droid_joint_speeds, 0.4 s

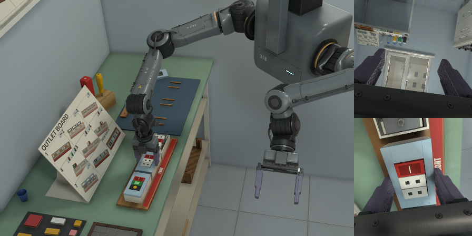R joints 75 34 -101 73 -67 -7 90, 538 -254 64, 1 0 -100, -63 78 -1, 69. L joints 143 47 -147 129 -81 -39 -156, 512 431 420, 66 56 -50, -64 77 0, 94. Torso joints 603. Base. Camera 1185 1031 1403, -42 -66 -62, -82 57 -7

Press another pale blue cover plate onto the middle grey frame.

[0.01, 0.01, 0.01, 0.02, -0.02, -0.01, 0.01, 0.11, 0.00, 0.00, 0.00, 0.00, 0.00, 0.00, 0.00, 0.00, 0.000, 0.000, 0.000, 0.000]
